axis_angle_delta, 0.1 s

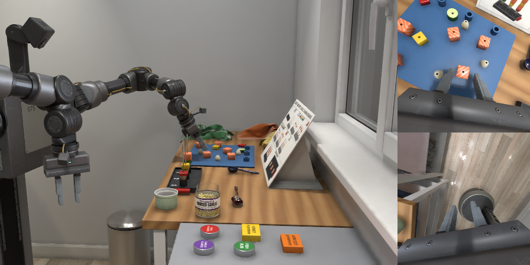R 400 -268 102, 0 0 -100, -71 -71 0, 32. L 526 543 61, 47 24 -85, 45 -90 0, 45. Base. Camera 1056 -1172 511, -30 93 -21, 95 31 0

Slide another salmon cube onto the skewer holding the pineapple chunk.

right position: 0.0 0.0 0.0
left position: 0.7 0.4 -2.6; rotation: -0.87 -0.35 -0.34 0.1
base: 0.0 0.0 0.0
